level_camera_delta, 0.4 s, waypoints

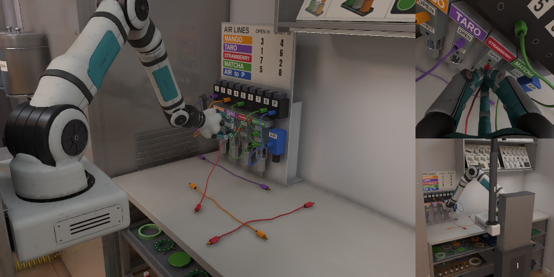R 81 402 1299, 73 39 56, 48 30 -83, 5, tips 0 -12 149, 10 -3 148, 4 7 146, -7 10 148, -9 -4 147. Base. Camera 594, 0 32 95, 100 0 0

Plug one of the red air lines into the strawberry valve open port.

R507501506501500499495t500504498i494502497m499497498r504494497l505503497 B500500500
